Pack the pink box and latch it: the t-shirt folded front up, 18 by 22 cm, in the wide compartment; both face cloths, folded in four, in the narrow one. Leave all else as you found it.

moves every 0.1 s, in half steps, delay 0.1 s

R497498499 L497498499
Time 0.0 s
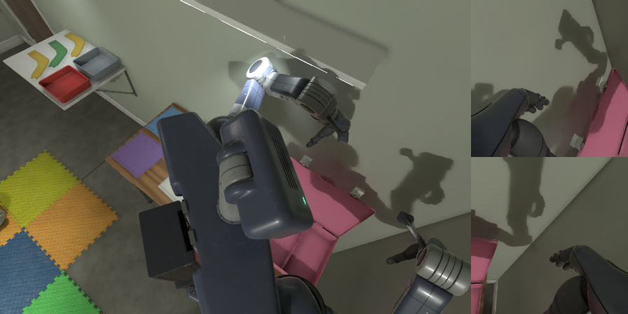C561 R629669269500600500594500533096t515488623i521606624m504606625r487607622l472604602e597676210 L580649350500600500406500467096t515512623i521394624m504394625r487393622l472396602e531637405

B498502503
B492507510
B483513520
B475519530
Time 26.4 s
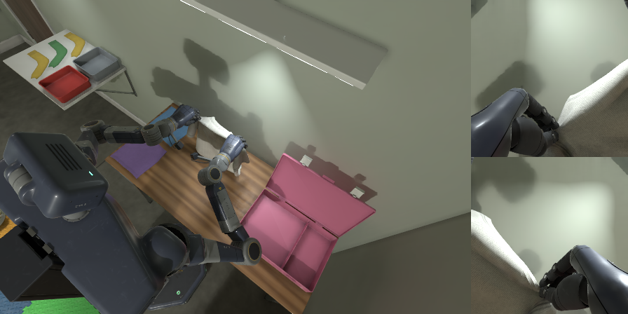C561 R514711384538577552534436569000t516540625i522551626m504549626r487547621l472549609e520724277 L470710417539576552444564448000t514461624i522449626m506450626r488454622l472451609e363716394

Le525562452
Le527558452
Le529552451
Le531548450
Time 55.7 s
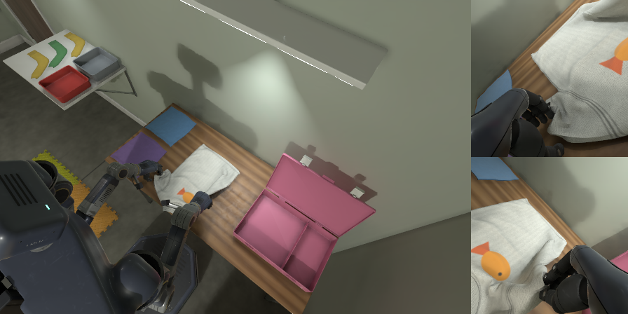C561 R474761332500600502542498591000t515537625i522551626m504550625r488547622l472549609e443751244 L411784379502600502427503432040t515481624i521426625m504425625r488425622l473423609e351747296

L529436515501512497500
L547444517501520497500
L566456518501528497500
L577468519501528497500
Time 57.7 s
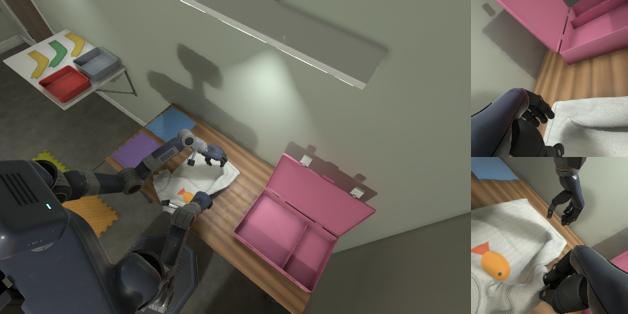C561 R474761332501600502542498591000t515537625i522551626m504550625r488547622l472549609e443751244 L493765386507600499401507508040t515481624i521426625m504425625r488425622l473423609e402733350

L575526483502520499500
L562524484500518500500
L548520487500514500500
L530512489502510499500
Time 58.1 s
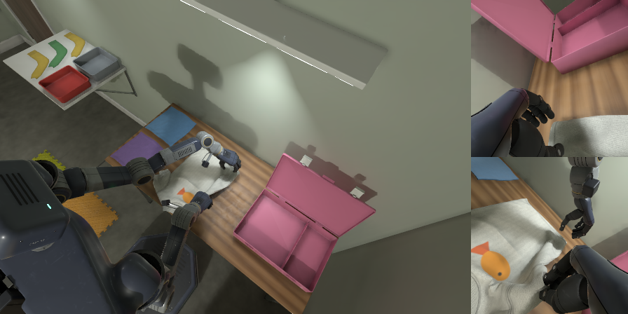C561 R474761332500600502542498591000t515537625i522551626m504550625r488547622l472549609e443751244 L509771383505600498403505524040t515481624i521426625m504425625r488425622l473423609e416717354

L514506491
L502502495501502497500
hold
hold
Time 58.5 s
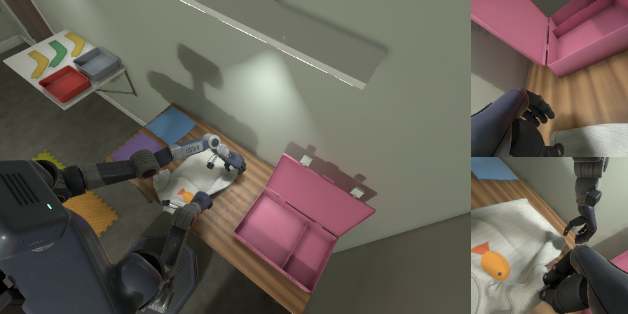C561 R474761332500600502542498591000t515537625i522551626m504550625r488547622l472549609e443751244 L514773381505600498404505529040t515481624i521426625m504425625r488425622l473423609e423706355

hold
hold
L496498499
R496498499500498500500 L492498503500498500500 B500500498
R492498503 L489498506 B501500495
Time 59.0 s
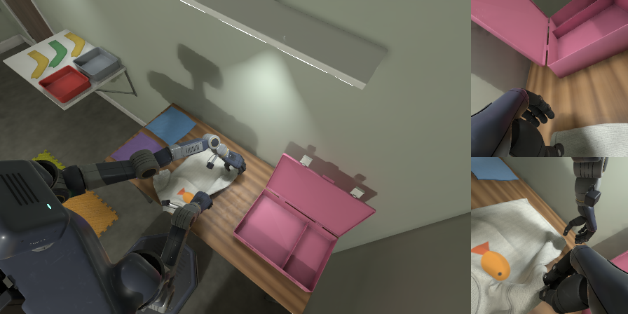C561 R474761332500600502542498591000t515537625i522551626m504550625r488547622l472549609e443751244 L514773381506600498404506529040t515481624i521426625m504425625r488425622l473423609e423707355

R489500504499496498500 L484500508500498500500 B502500493
R487500505499496498500 L481498511500496500500 B503500491
R484500508500496500500 L474500511500494500500 B503500489
R480498509500494500500 L471498515500494500500 B504500486
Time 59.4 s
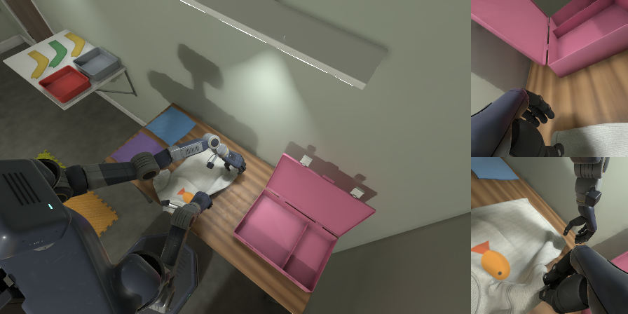C561 R474761332501600502542498591000t515537625i522551626m504550625r488547622l472549609e444751244 L514773382505600498404506529040t515481624i521426625m504425625r488425622l473423609e422711355

R478498510500492500500 L466498517500494500500 B504500484
R478498510502492499500 L464498519500494500500 B504500483
R476500511502492499500 L463500520500492500500 B505500482
R474500511500492500500 L460498523500492500500 B506500480
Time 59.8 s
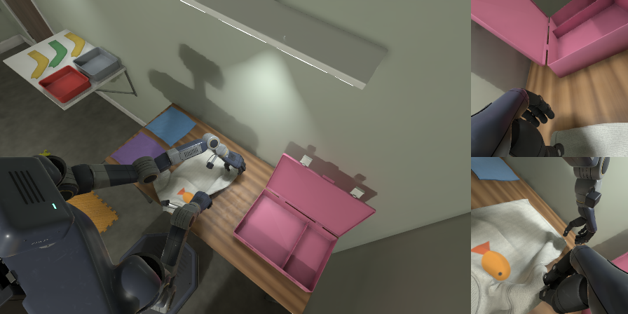C561 R473761332501600502541497591000t515537625i522551626m504550625r488547622l472549609e444751243 L514773382506600498404506529040t515481624i521426625m504425625r488425622l473423609e420720355

R473500514500492500500 L458500524501492502500 B506500479
R473498514501492502500 L456498526500492500500 B505500478
R471498513501492502500 L454498525500490500500 B506500477
R471498513500490500500 L454498525500490500500 B506500477
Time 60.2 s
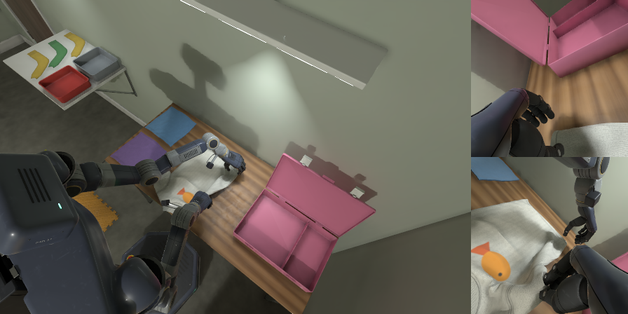C561 R473761332501600502542498591000t515537625i522551626m504550625r488547622l472549609e446751243 L514773382506600498404506528040t515481624i521426625m504425625r488425622l473423609e420728356

R471500515500490500500 L455498527500490500500 B506500477
R471500515500490500500 L455500527498492501500 B506500477
R471498513500490500500 L455500527498492501500 B506500477
R472498512500492500500 L456498526501492502500 B506500477
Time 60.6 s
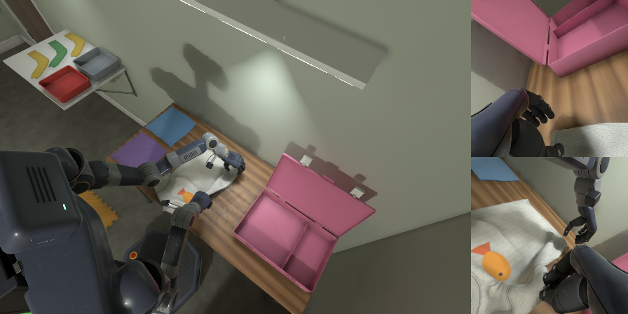C561 R473761332501600502541498591000t515537625i522551626m504550625r488547622l472549609e447751243 L514773382506600498404506528040t515481624i521426625m504425625r488425622l473423609e420734356

R472500512500492500500 L460498523501492502500 B506500478
R474500511500492500500 L461498523500492500500 B505500480
R477498513500492500500 L463500520500492500500 B505500481
R478498510500492500500 L464498519500492500500 B505500482
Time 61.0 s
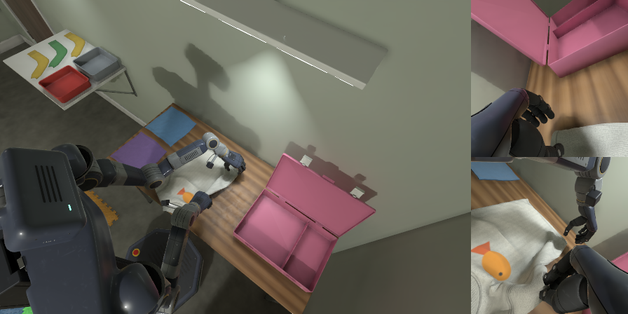C561 R473761332501600502542498591000t515537625i522551626m504550625r488547622l472549609e448751243 L514773382506600498404506528040t515481624i521426625m504425625r488425622l473423609e421738356

R480500509500494500500 L468498518500494500500 B504500484
R482500509500494500500 L472500517500494500500 B503500486
R485498505 L477498513 B503500488
R486498503502496499500 L480498509501496502500 B503500490
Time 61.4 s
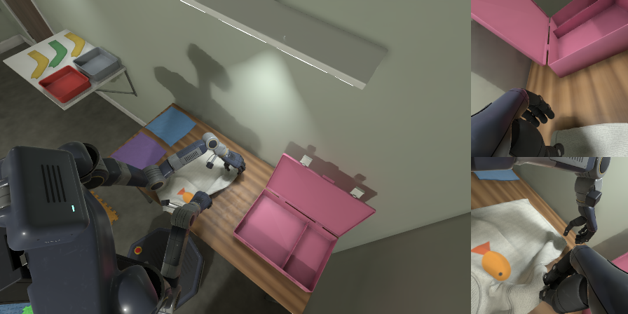C561 R473761332501600502541498591000t515537625i522551626m504550625r488547622l472549609e449752243 L514773382506600498404506528040t515481624i521426625m504425625r488425622l473423609e422740355

R491500503 L486500507 B502500493
R492500503500498500500 L489500506500498500500 B501500495
hold
hold
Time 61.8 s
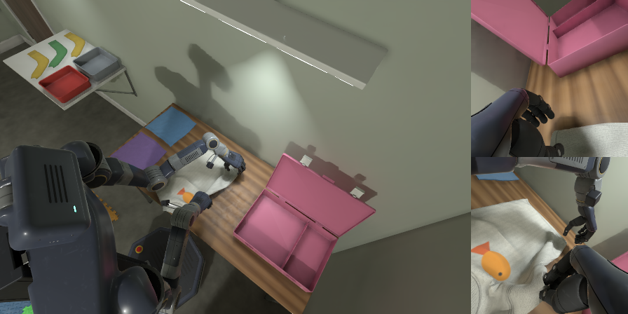C561 R473761332501600502542498591000t515537625i522551626m504550625r488547622l472549609e449752242 L514773382505600498404506528040t515481624i521426625m504425625r488425622l473423609e423741355

hold
hold
L499502498t500496500i500503500m500504500r500503500l500504500
L500506500t500495500i500504500m500505500r500505500l500505500
L502514499t500498500i500502500m500502500r500505500
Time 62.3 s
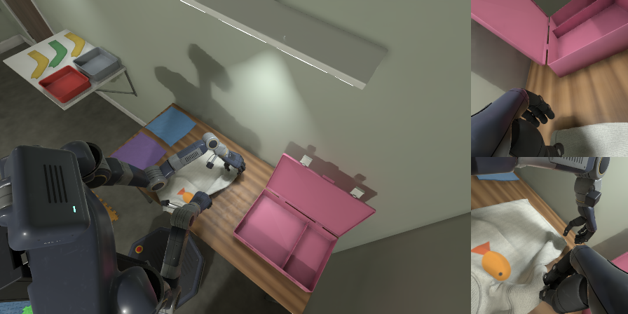C561 R473761332501600502542498591000t515537625i522551626m504551625r488547622l472549609e450752242 L514774382505600498404505529037t515479624i521427625m504427625r488426622l472425609e423741355

L504520499500502500500t501491498i500504499m500502499
L506528498t500499500i500502500m500502500
L508534499503502501500t500493499i500503500m500503500
L508536499501504502500t501488497i500506499m500504499
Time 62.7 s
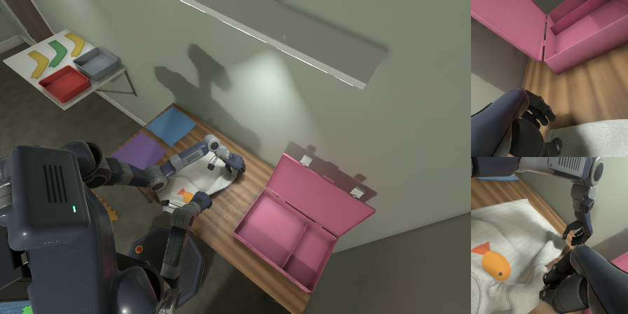C561 R473761332501600502542498591000t515537625i522551626m504551625r488547622l472549609e450752242 L515779382505600498405505529028t516474624i521431625m504430625r488430622l472428609e423741355

L508534499t500502500i500499500m499500500
L508528499502502499500m500499500
L506522498t499509502i500496501
L502516499
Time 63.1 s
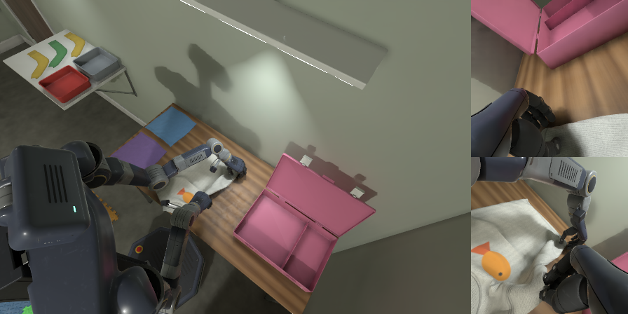C561 R473761332501600502542498591000t515537625i522551626m504551625r488547622l472549609e450752242 L517786382504600499405504532027t515473624i521431625m504431625r488430622l472428609e425740356

L500510500500500500500
hold
hold
Lt500496500i500504500m500504500r500504500l500504500
Lt500495500i500505500r500505500l500505500
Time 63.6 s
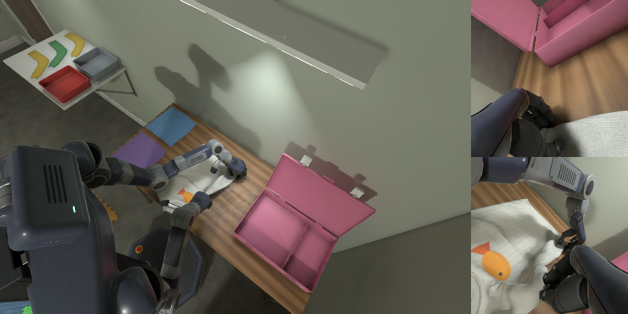C561 R473761332501600502542498591000t515537625i522551626m504551625r488547622l472549609e449752242 L517788382504600499405504532030t515475624i521430625m504431625r488430622l472428609e425740356

Li500505500m500504500r500505500l500505500
Lt500496500i500505500m500504500r500505500l500505500
Lt500496500i500505500m500504500r500505500l500505500
Li500505500m500504500r500505500l500505500
